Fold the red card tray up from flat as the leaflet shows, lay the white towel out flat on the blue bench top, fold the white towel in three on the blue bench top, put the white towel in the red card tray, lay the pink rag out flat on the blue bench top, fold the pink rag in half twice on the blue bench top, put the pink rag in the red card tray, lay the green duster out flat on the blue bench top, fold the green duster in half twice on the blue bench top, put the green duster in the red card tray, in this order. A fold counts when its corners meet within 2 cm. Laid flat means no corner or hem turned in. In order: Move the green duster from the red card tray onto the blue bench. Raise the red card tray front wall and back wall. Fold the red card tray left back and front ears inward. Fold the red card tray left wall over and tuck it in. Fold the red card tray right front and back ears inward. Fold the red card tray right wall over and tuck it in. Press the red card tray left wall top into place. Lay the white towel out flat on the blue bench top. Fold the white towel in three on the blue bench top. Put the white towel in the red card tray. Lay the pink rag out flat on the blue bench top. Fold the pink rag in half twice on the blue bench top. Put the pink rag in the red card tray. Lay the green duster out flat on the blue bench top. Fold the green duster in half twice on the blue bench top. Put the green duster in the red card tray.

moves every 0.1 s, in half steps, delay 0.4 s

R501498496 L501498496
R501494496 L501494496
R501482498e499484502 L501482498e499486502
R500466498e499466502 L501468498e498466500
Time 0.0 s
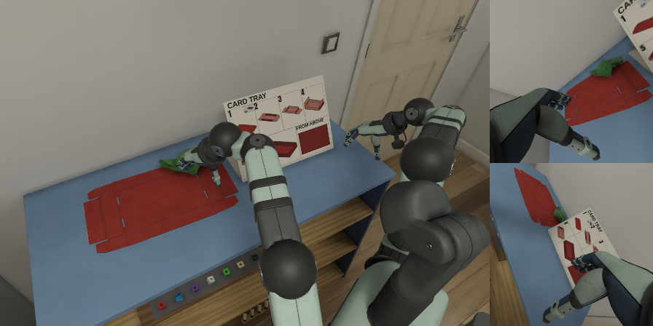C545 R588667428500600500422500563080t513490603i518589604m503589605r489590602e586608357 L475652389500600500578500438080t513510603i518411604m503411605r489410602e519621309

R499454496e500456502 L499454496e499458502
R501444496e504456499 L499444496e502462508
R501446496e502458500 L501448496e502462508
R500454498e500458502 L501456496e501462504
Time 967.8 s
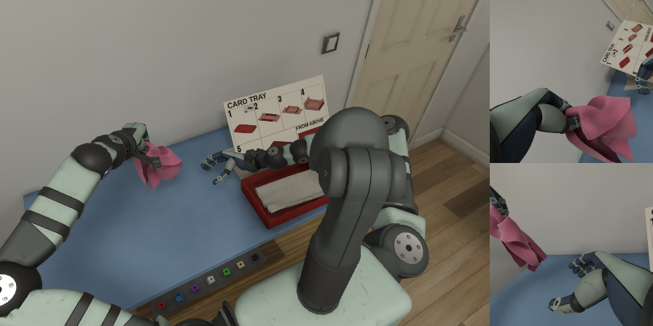C545 R475677413422542453449501586061t512502604i518576605m503576605r489577602e590630403 L437642402500593537500537407000t512468606i517456606m503458606r489462602e420612294

hold
hold
hold
hold
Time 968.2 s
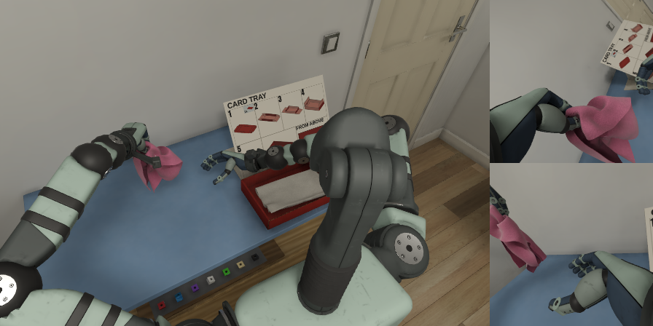C545 R475677413422542453449501586061t512502604i518576605m503576605r489577602e590630403 L437642402500593537500537407000t512468606i517456606m503458606r489462602e420612294

hold
hold
hold
hold
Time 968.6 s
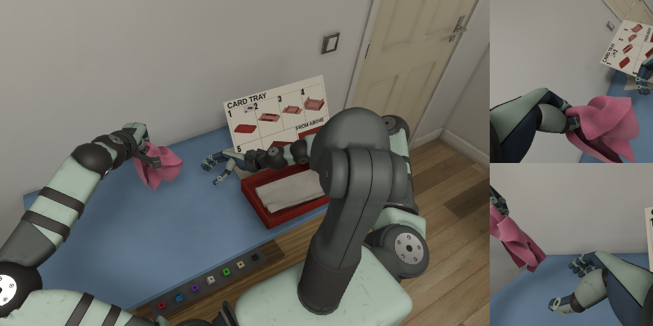C545 R475677413422542453449501586061t512502604i518576605m503576605r489577602e590630403 L437642402500593537500537407000t512468606i517456606m503458606r489462602e420612294

hold
hold
hold
hold
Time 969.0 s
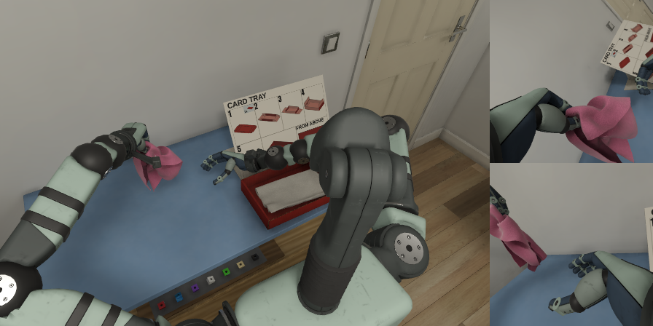C545 R475677413422542453449501586061t512502604i518576605m503576605r489577602e590630403 L437642402500593537500537407000t512468606i517456606m503458606r489462602e420612294

hold
R480508495494500510500t500501500i500499500m500499500r500499500e484532510
R459518492488500519500r500498500
R451524492487500524500t500505500i500498500
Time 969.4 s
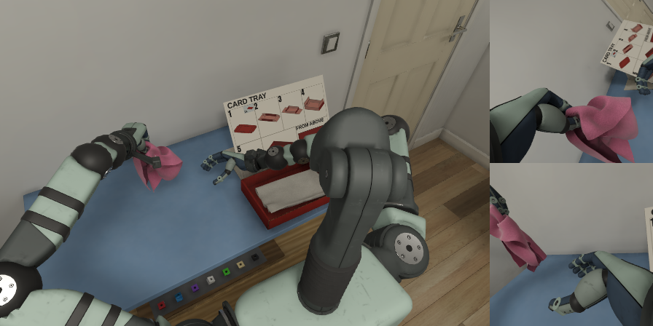C545 R475677413422542453449501586061t512502604i518576605m503576605r489577602e590630403 L437642402500593537500537407000t512468606i517456606m503458606r489462602e420612294

R450522490487500524500t500502500i500499500m500499500
R452524489485502524500t500504500i500498500m500499500r500499500
R452524489485502522500t500501500m500498500r500498500
R452524491487500522500t500503500m500499500
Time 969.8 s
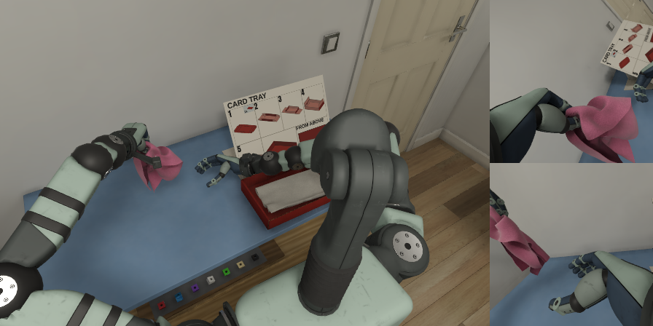C545 R468680411418530450448500586059t512504604i518575605m503575605r489576602e584639406 L437642402500593537500537407000t512468606i517456606m503458606r489462602e420612294

R455522493489500521500t500499500i500499500m500498500
R472514495493500514500t500499500m500499500
hold
hold
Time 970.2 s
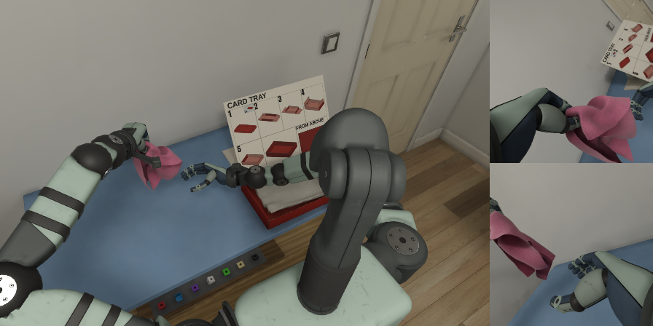C545 R456685410415511449448501586054t513507604i518574605m503574605r489574602e573652407 L437642402500593537500537407000t512468606i517456606m503458606r489462602e420612294

hold
hold
hold
R502500501
